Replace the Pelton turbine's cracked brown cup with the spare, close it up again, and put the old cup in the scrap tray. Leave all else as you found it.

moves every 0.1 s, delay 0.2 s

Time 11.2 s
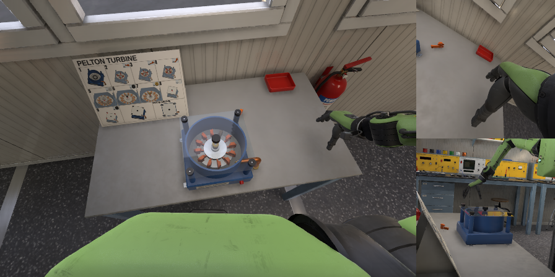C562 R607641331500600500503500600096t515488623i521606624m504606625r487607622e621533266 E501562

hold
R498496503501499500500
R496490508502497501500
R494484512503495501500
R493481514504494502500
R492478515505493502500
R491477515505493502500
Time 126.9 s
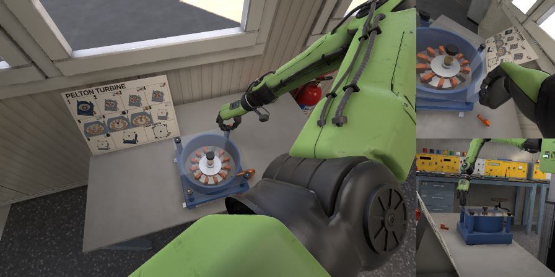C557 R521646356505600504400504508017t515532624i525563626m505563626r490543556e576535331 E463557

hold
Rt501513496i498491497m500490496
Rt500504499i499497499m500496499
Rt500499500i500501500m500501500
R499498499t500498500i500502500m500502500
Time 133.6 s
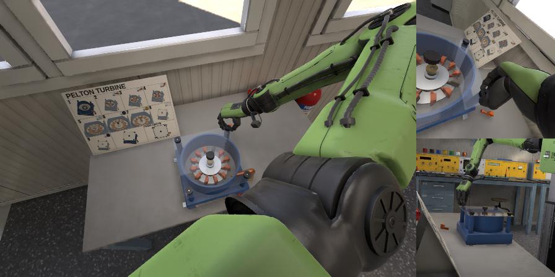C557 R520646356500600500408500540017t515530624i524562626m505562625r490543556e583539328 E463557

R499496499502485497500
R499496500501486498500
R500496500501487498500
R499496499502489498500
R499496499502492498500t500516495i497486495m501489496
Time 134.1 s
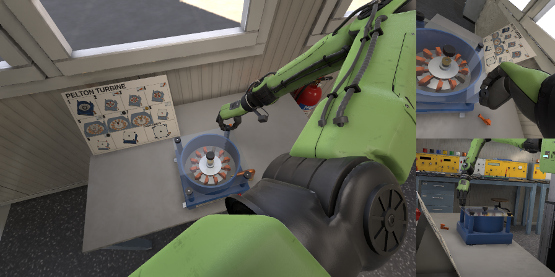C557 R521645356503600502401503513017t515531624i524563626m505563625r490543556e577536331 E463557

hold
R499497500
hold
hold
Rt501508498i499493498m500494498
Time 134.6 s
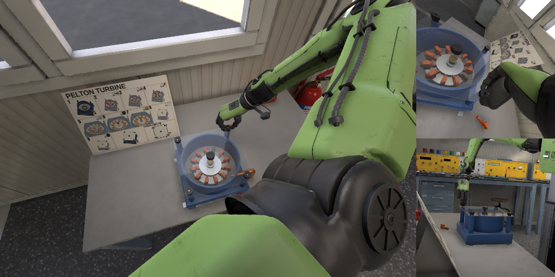C557 R521645356505600504400505503018t514531624i524563626m507564626r490543556e576535332 E463557

Rt500499500i500499500m500499500
Rt500498500i500502500m500501500
Rt500497500i499503500m500503500
Rt500497500i499503500m500503499
Rt500493500i500508499m500507499r500499502
Rt501493500i500508499m500507499r500498506
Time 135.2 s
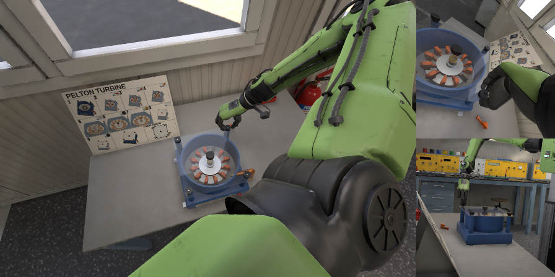C557 R520645357505600505400505503023t514528624i524566626m507567627r490543556e575535333 E463557

Rt501494500m500505499r500497507
Rm500501499r500498506
Rr500499504
R500500500500502500500r500500503
R500501500499506501500i500499500
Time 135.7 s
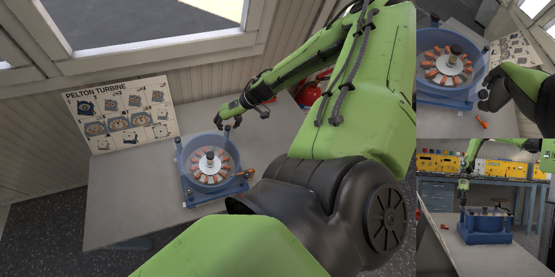C557 R520645357505600505400505503039t515520624i523574625m507574625r490540564e575534333 E463557

R500501500499510502500
R500501500499512502500
R500501500498513502500
R500501500498514502500
R500502501499516502500
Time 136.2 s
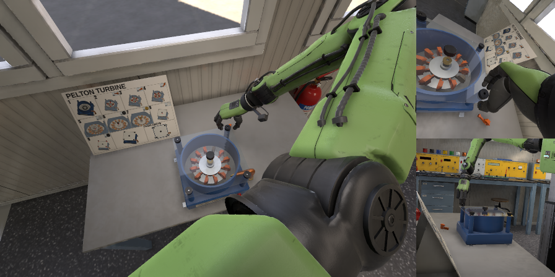C557 R520645357503600502402502521038t515520624i523573625m507574625r490540566e579537331 E463557

R500502500499517502500
R500502500500518502500
R500501499500519501500
R499501500500519500500
R499500500500519500500
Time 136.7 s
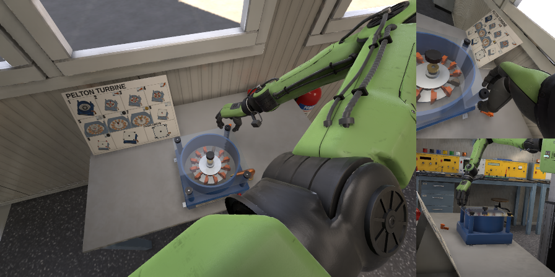C557 R520646357500600500414500550038t515520624i523573625m507574625r490540566e584540327 E463557

R499500500499519499500
R500499500498519499500
R500499500498518499500
R500500500498518498500
R499500500499517498500
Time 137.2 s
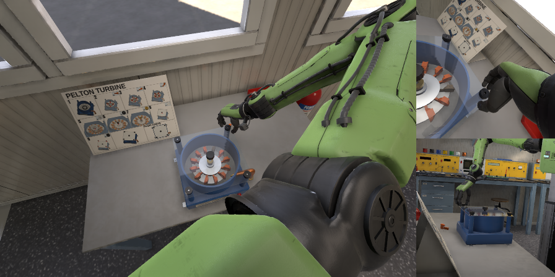C557 R520646357500600498436502577038t515520624i523573625m507574625r490540566e581538329 E463557

R499500500500516499500
R499500499501515500500
R500500499502514500500
R500500499502513500500
R499500499502511501500
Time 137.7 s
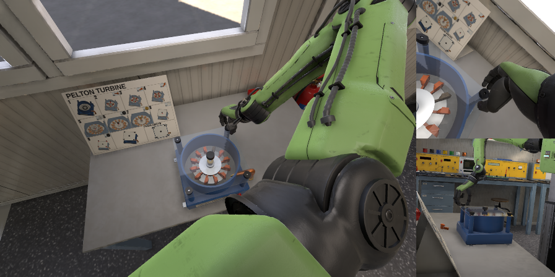C557 R520646357501600498461503592038t515520624i523573625m507574625r490540566e569534336 E463557

R499500499502508501500
hold
hold
hold
Rt500504500i500495500m500495500
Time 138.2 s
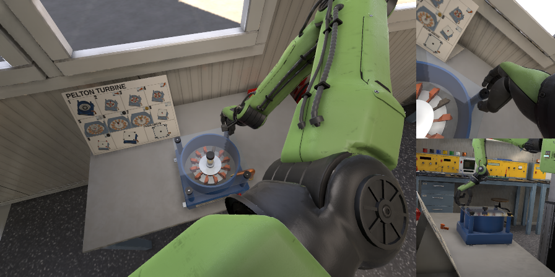C557 R520646357500600500472500596038t515520624i523573625m507574625r490540566e563533338 E463557

hold
Ri500495500m500495500
Rt500503500i500495500m500495500
Rt500503500i500495500m500495500
Rt500503500i500495500m500495500
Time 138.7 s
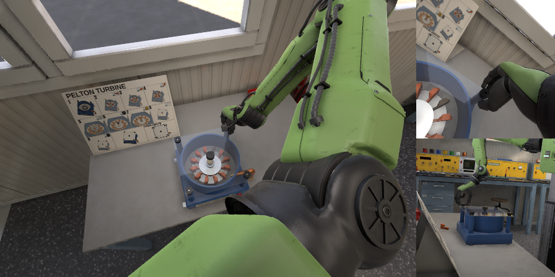C557 R520646357500600500472500596028t515524624i523567625m507567625r490540566e563533338 E463557

Rt500503500i500494500m499500500
Rt500503501i500500499m500501500
Rt500504501i500501500
Rt500505500
R500500500500498500500
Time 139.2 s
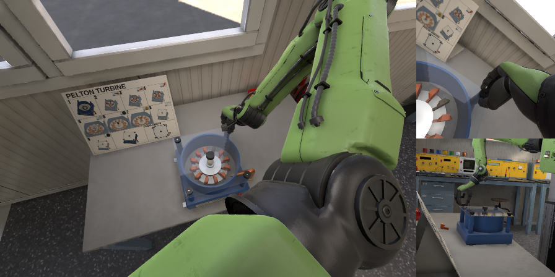C557 R520646357500600500472500596022t515528625i524564626m506566625r490540566e563533338 E463557

R500500501499494499500t501508497i499495498m500495498
R500500501498490499500t501516495i499491497m499491497r500500497
R500499501498488499500t502522492i498489496m499489496
R500499501498487500500r500500497
R500499501499485500500r500500497
